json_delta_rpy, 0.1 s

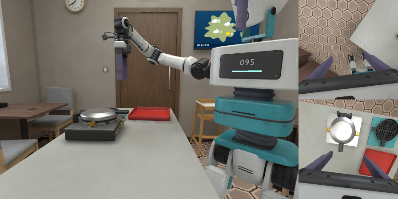R 361 -499 270, 0 0 -100, -69 -73 0, 128. L 475 157 387, 0 0 -100, 0 -100 0, 128. Base. Camera 829 217 290, -67 -73 -15, -74 67 1

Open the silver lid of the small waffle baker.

{"right": {"position": {"x": 0.3, "y": 3.8, "z": -7.1}, "rotation": {"roll": -1.4, "pitch": -1.5, "yaw": 0.0}, "grip": 0.69}}
